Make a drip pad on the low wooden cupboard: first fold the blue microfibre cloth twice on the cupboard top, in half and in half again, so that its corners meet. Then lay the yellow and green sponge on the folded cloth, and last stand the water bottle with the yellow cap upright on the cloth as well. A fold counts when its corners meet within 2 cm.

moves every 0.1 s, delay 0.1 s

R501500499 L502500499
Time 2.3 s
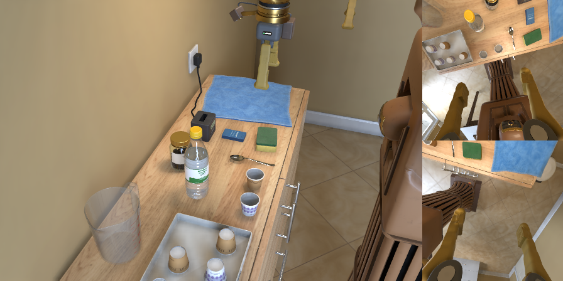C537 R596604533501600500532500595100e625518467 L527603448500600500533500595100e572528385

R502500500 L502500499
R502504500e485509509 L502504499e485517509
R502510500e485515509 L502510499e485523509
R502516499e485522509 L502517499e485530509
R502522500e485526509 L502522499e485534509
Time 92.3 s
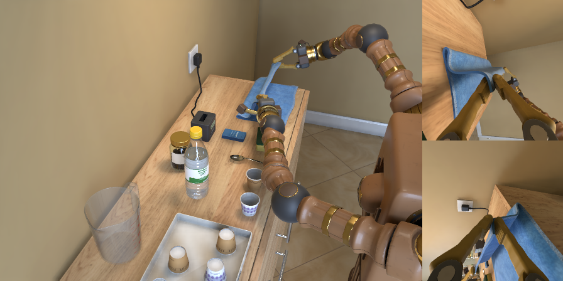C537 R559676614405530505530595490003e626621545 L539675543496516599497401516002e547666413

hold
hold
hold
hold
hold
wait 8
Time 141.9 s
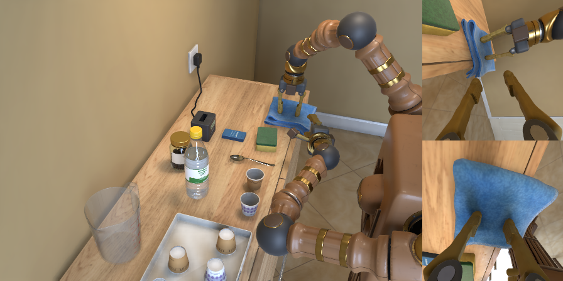C537 R566692548500600500595500468044e592592489 L576681514504520598508402520044e537674396

L503506501500501500500
L505509502
L506511502500501500500
L507512502500501500500
L507513503
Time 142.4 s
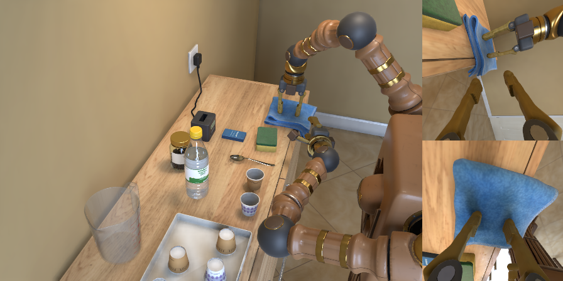C537 R566692548500600500595500468044e592592489 L578685515506520598508402519044e538677397

L507513504500501500500
L507513504500502500500e506512499
L507513504e506511500
L506513505
L507511505
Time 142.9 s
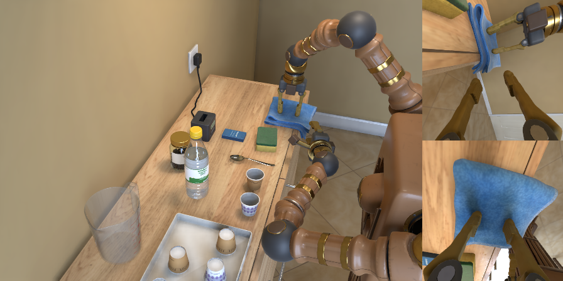C537 R566692548500600500595500468044e592592489 L580691516507520598508402519044e541682398

L505508506
L505506507
L505504509
L505503511
L504502512
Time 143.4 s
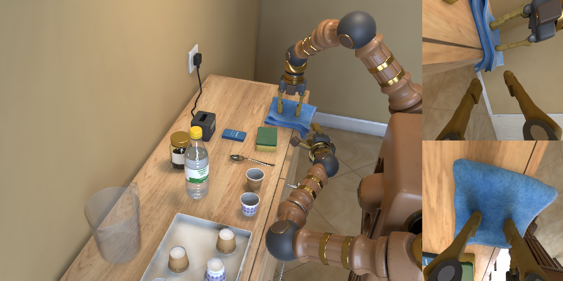C537 R566692548500600500595500468044e592592489 L582694521507520598508402519044e544684401

L504502513
L504501512
L503501510
L502501508
L500500506
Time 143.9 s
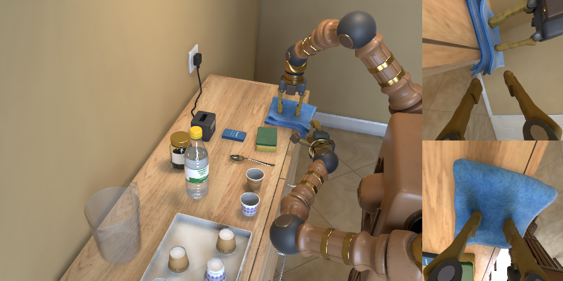C537 R566692548500600500595500468044e592592489 L582694525507520598508402519044e546683405

L499500505
L498499505
L498500505
L497500504
L498500502
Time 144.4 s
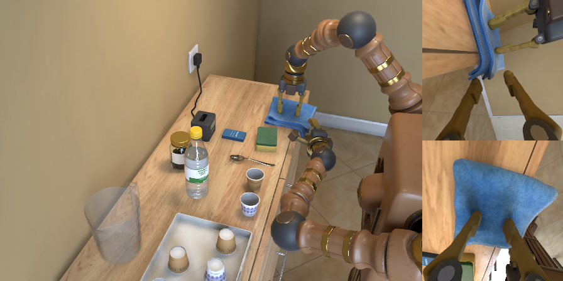C537 R566692548500600500595500468044e592592489 L581694528507520598508402519044e547682406

hold
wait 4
L501500499
L500500499
hold
L501500499
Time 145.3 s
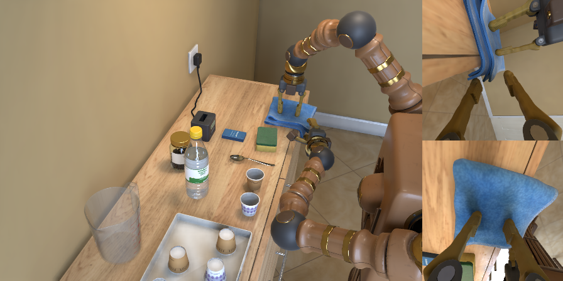C537 R566692548500600500595500468044e592592489 L580694528507520598508402519044e547682406

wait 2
L502500501
L502499503
L503499504
L503499505
L504499505
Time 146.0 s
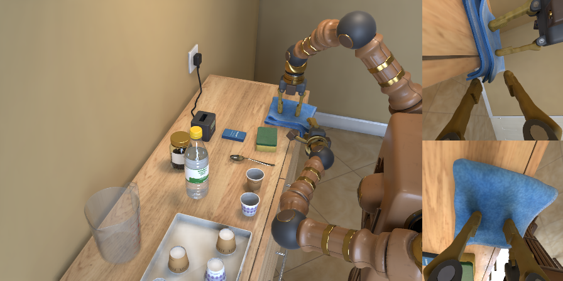C537 R566692548500600500595500468044e592592489 L581694529507520598508402519044e547682407

L504498505
L504498505
L503497504500500500503
L503496503
L503495503500500500493
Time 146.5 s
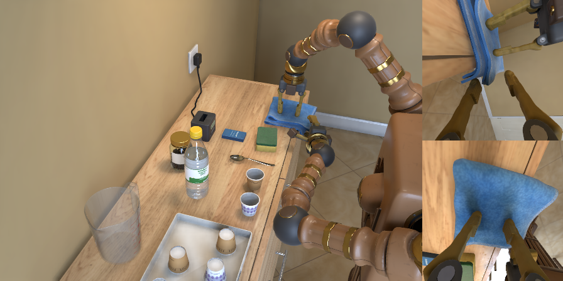C537 R566692548500600500595500468044e592592489 L582693531507520598508402519047e549681409

L502494503
L502494503500500500496
L502495503
L502495502500500500497
L502495502
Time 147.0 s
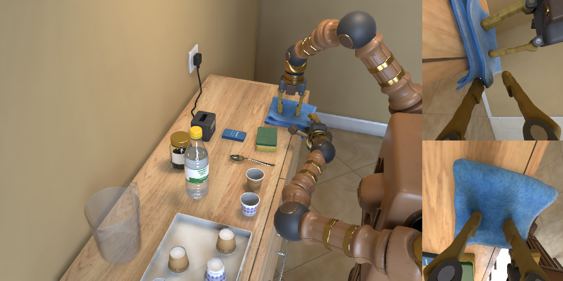C537 R566692548500600500595500468044e592592489 L582691533507520598508402519035e549679411

L501495502500500500497
L501495502
L501495501500500500497
L501495500
L501495500500500500497
